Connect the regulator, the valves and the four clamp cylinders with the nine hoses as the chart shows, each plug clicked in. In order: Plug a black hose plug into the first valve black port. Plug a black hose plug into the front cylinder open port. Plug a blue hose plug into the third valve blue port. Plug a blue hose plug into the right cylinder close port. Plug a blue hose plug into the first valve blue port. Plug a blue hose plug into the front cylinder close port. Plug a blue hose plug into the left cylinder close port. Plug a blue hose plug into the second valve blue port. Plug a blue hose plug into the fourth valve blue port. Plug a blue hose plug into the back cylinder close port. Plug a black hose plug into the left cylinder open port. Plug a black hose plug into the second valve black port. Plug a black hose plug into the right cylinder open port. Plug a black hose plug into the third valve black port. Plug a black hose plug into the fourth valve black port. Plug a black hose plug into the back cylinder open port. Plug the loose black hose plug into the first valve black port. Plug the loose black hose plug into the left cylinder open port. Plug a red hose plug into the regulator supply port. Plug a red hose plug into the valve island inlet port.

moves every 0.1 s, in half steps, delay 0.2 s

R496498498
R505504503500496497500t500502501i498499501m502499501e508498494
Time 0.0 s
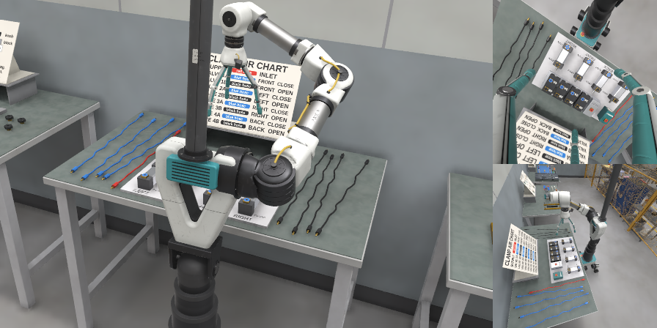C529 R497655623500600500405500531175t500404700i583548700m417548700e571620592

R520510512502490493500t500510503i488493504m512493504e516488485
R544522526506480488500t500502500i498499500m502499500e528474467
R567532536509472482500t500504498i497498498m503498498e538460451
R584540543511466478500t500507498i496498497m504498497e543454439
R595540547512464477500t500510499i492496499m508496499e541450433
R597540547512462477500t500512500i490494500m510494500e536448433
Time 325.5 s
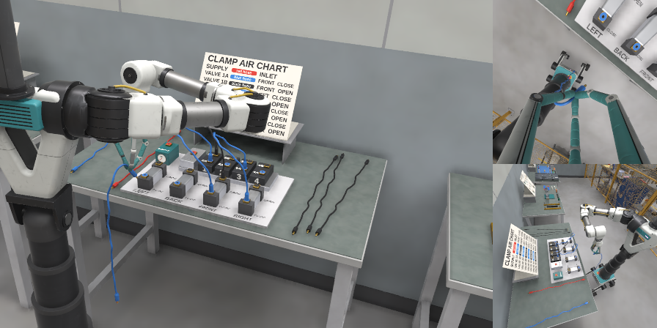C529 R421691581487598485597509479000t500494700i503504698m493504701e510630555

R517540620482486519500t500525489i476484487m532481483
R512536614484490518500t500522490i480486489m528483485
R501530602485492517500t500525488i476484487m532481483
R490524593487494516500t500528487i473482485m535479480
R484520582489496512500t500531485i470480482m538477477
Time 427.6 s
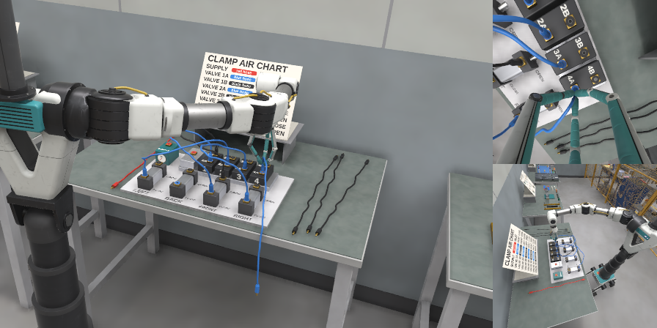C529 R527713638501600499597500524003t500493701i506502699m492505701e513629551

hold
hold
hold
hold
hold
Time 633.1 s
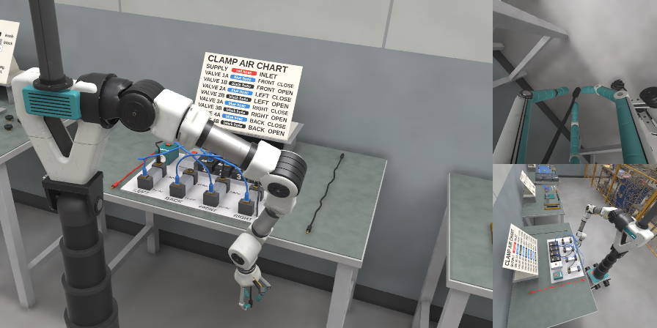C529 R521806559512595527401515494030t500478700i519511699m481511699e532652512

hold
Rt500504500i497498500m503498500
Rt500505499i495497499m505497499
Rt500501500i499500500m500500501
Rt500502500i498499500m502499500
Rt500509497i489494496m511494496
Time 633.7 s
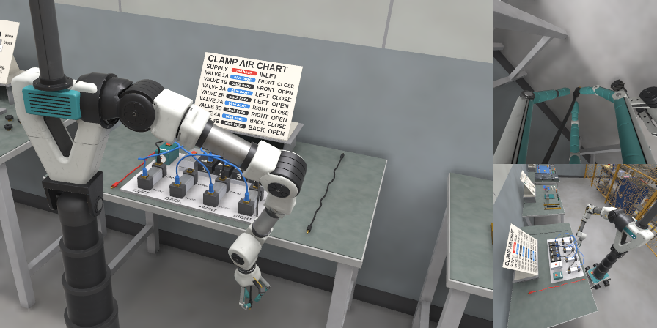C529 R521806559512595527401515494022t500483699i515509699m485509699e532652512

Rt500503500i498499500m503498500
Rt500502501i498499501m502499501
Rt500500502m500500502
Rt500504501i498499501m503498501
Rt500505500i497498500m504498500
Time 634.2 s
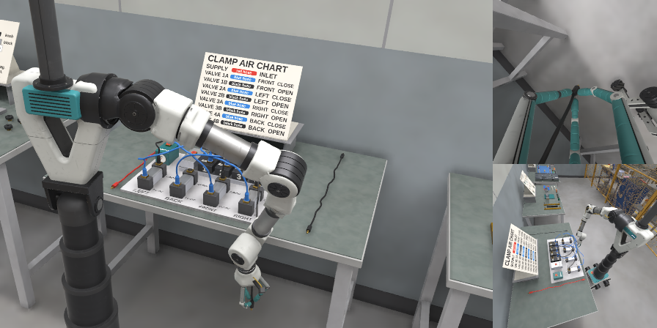C529 R521806559512595527401515494013t500487699i511507699m489507699e532652512

Rt500505500i496498500m504497500
Rt500506500i496498500m505497500
Rt500505498i495497498m506496498
Rt500509496i490494496m511493495
Rt500510496m511493495
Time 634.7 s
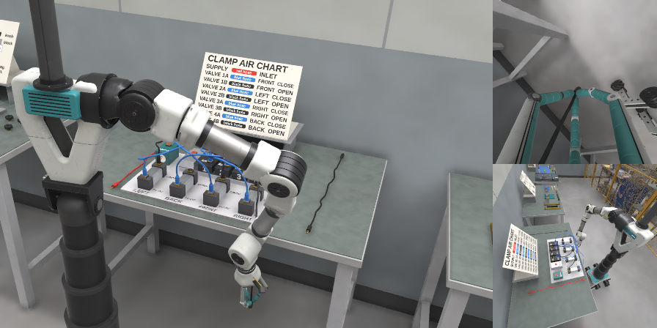C529 R521806559512595527401515494005t500492700i508505700m492505700e532652512

hold
hold
R496482495495500504500
R495468491491500505500e511470504
R494454487485500507500e515458506
R492452483483500508500e515456506
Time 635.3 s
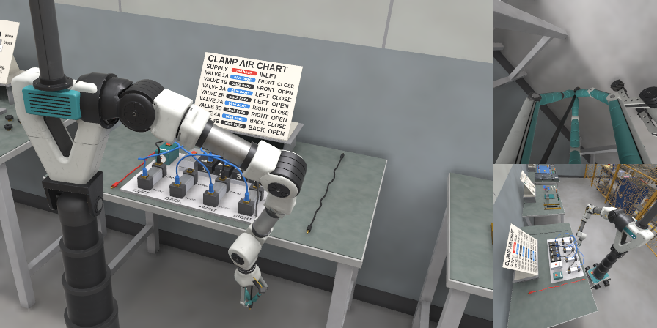C529 R521806559512596527401514494003t500492700i507504699m493505700e532652512

R490450485483500508500e518456509
R493452488485500507500e515458509
R492464491489500506500
hold
hold
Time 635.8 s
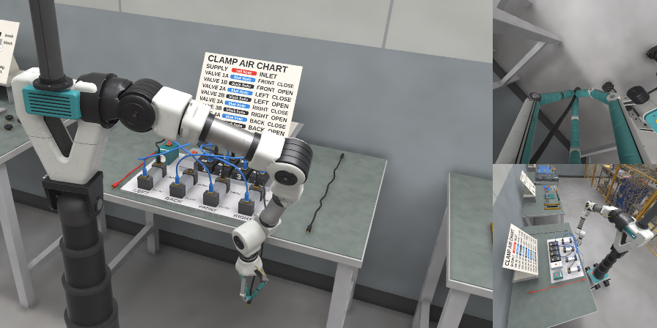C529 R520797556508598516401509493003t500492700i507504699m493505700e535643514

hold
hold
hold
Re502500509
Re503498516
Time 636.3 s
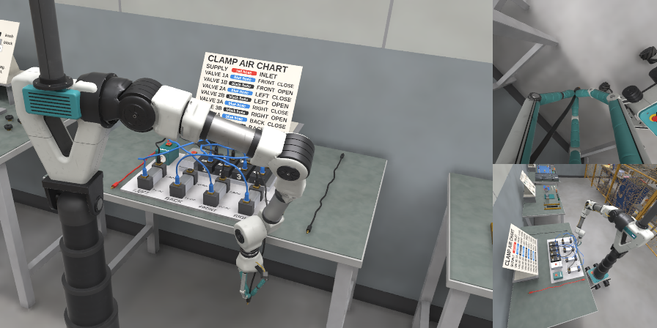C529 R519795555506599514401507493003t500492700i507504699m493505700e536641514

Re503496523
Re505494525
Re503494526
Re503496526
Re503494526
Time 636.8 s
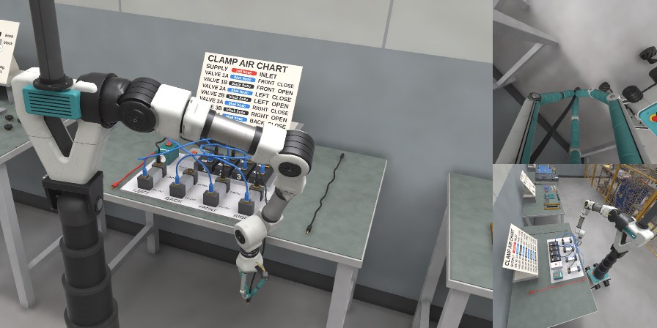C529 R519795555506599514400507493003t500492700i507504699m493505700e536640517

Re503496526
Re501496527
Re503496529
Re502496532
Re501496533
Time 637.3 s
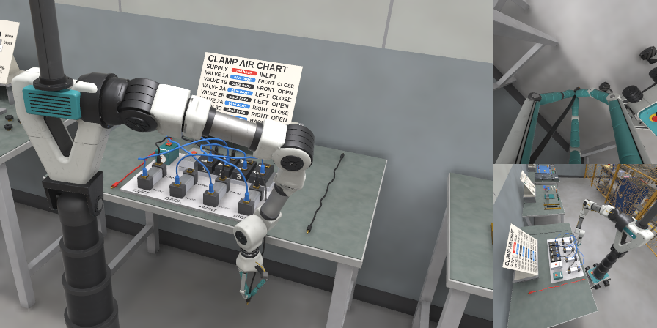C529 R519795555506599514400507493003t500492700i507504699m493505700e537638522

Re499494534
R499498498499500498500e499494537
Re499496540
Re500496541
Re498494542
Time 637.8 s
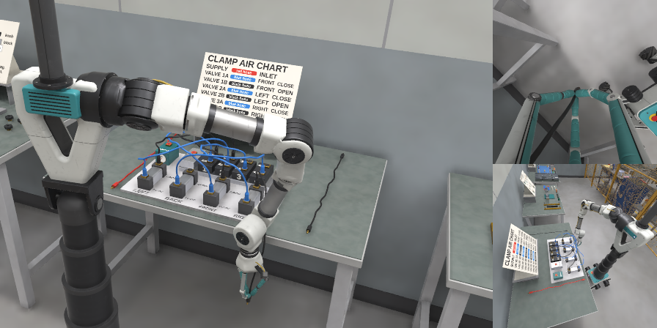C529 R519795555506599514400507493003t500492700i507504699m493505700e537637528

hold
hold
hold
hold
hold
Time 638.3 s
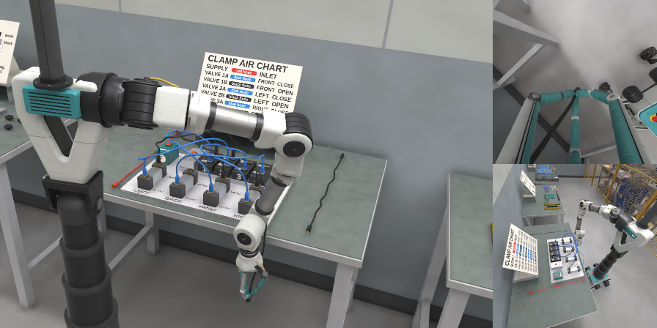C529 R519795555506599514401507493003t500492700i507504699m493505700e537636534

R501476494498500501500
R504452492496498501500
R508418491493498503500e514438432
R509398492491496505500e511432383
R507380489489496506500e499436336
R503370485491496508500e486442324
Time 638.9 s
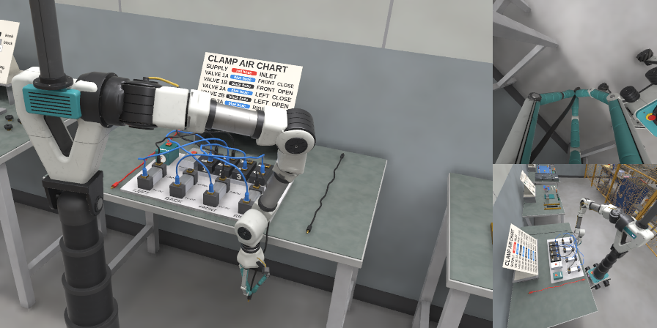C529 R520789554506599511401507492003t500492700i507504699m493505700e539631531

R505364481491492508500
R511360481492490506500
R518362481493488503500
R523364481494486502500e458440397
R525364483496486501500e457442412
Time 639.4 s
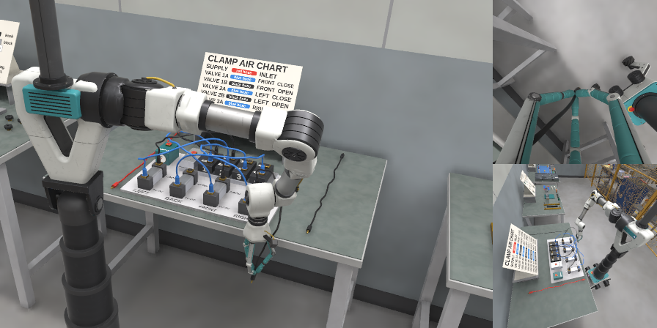C529 R522766551502600505401502489003t500492700i507504699m493505700e536618497

R527364486496484501500e456444420
R525364490496482501500e455454426
R525366493496480501500e458462439
R523368500497476500500e462466446
R519368505497472500500e466472458
